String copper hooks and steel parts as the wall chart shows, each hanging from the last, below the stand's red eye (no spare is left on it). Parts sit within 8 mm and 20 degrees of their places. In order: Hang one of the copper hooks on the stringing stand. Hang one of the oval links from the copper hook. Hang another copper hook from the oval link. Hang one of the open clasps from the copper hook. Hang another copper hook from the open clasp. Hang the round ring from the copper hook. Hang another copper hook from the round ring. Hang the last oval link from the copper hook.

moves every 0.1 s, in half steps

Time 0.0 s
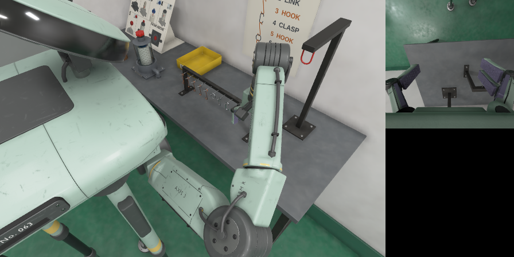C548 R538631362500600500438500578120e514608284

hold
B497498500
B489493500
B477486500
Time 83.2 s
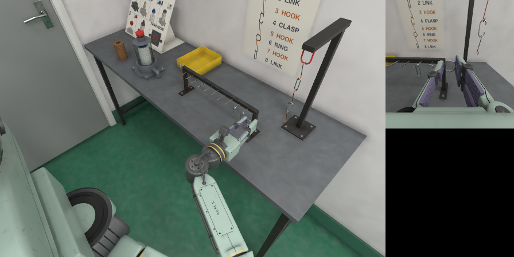C548 R540645382571500570570500429025e518650253

R556496455
R553496458
R547496474
R539498495500502500500
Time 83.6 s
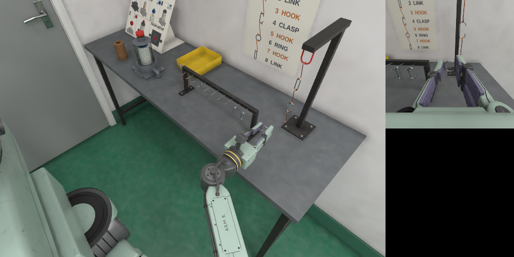C548 R550644376571500570570500429025e512647242

R535500506500504500500
R535498509500504500500
R532498509500504500500
R531498507500504500500
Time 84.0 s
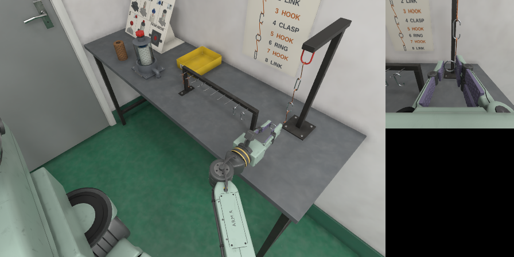C548 R557644377573500568568500427025e514646245

R531500507500504500500
R529500506500504500500
R517500504
hold
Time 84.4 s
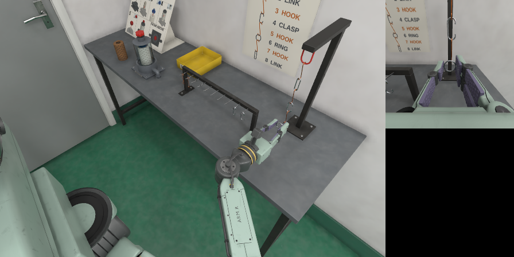C548 R562644378575500567567500425025e515646247

R501500499
hold
R503500500
R508498503
R515498508
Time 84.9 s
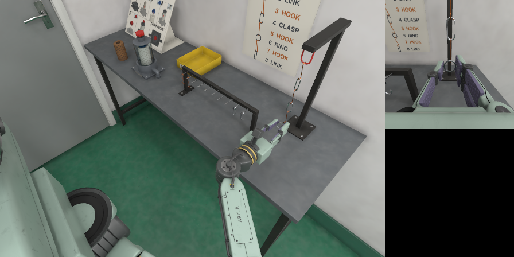C548 R562644378575500567567500425025e516646247

R515498508
R511500509
R511500509
R509500510
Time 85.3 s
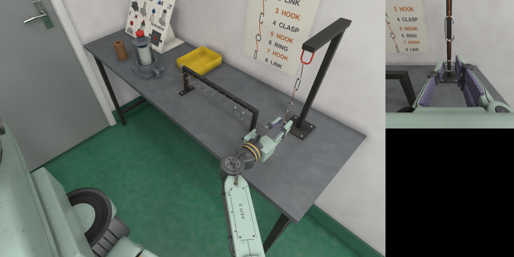C548 R566644380575500567567500425025e517646249

R505502506
R501504501
R501508499
R501508499
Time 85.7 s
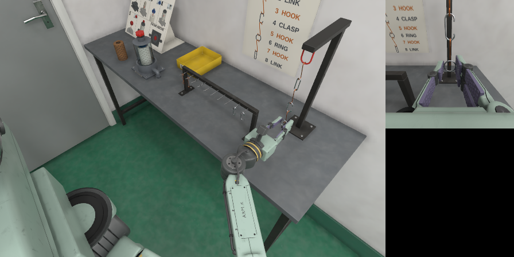C548 R566644381575500567567500425025e517646250

R501508499
R501508499
hold
R500502500
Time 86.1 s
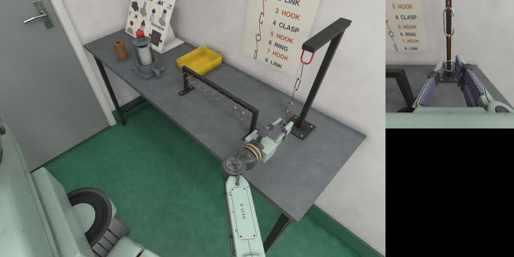C548 R567646381575500566566500425025e517647250

hold
hold
R499502501
R499504501
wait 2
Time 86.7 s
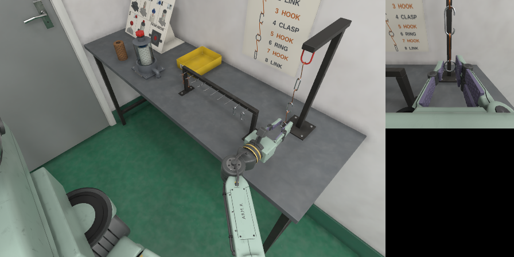C548 R566647381575500567567500425025e517648250

R500502500500500500511
hold
hold
hold
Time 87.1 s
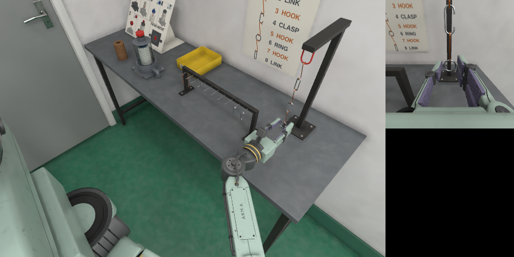C548 R566647381575500567567500425033e517648250

hold
hold
R496500496
R491500492
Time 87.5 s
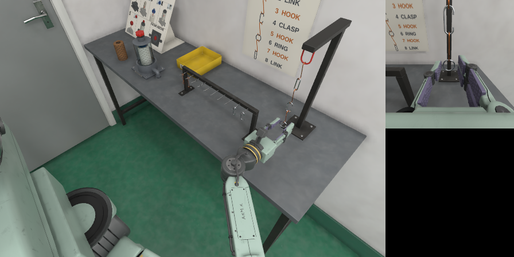C548 R566647381575500567567500425036e517648250

R488500489
R486500488
R486500488
R486498488
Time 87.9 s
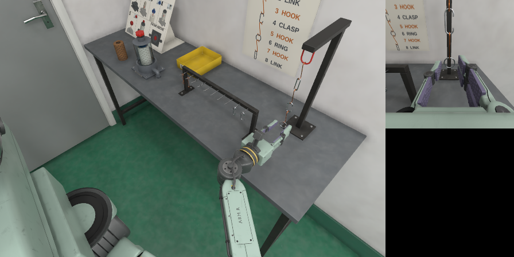C548 R564647379575500566566500425036e515648247

R482498489
R476500492
R472500493
R475500493
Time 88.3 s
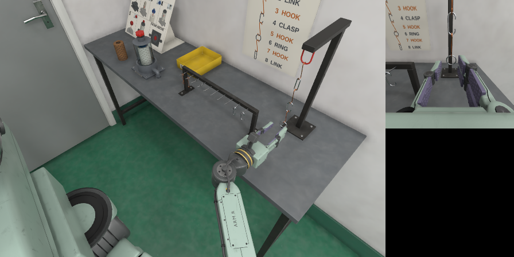C548 R559647376575500566566500425036e514648245

R483500496
hold
hold
hold
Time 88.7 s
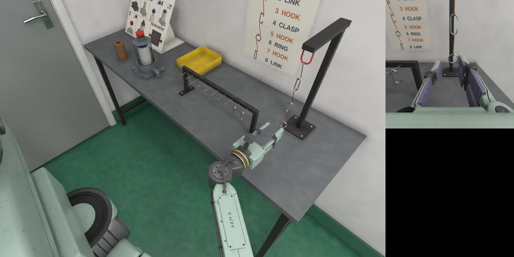C548 R557647376575500566566500425036e514649245

R473502506499496499490
R444504513496494496500
R430504517495494494500
R429504523495494494500
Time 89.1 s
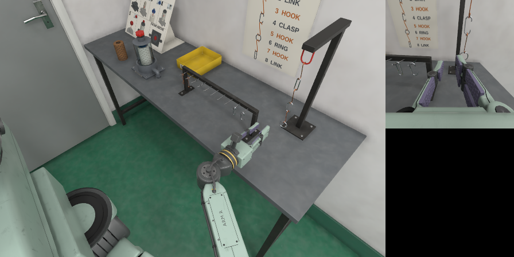C548 R545647379572500569569496428026e514649246

R428508543493496495500
R429512564493498495500
R425514575495500494500
R427514574495500494500
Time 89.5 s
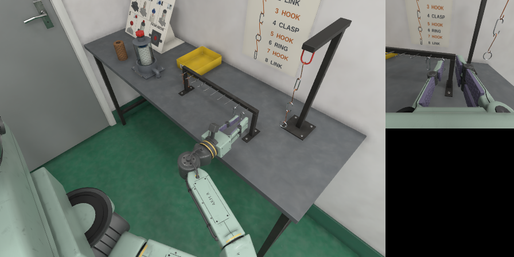C548 R532649390571500570570491429026e522651262

R427514574495500494500
R429514574495500494500
R428516575496500496500
R426516577493500495500
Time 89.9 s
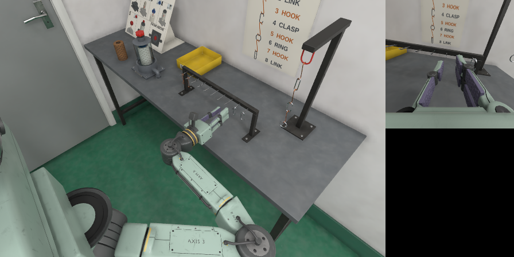C548 R515653407571500570570485430026e526654289

R426512577493500495500
R425510575495500494500
R428510573495500494500
R431510573495500494500
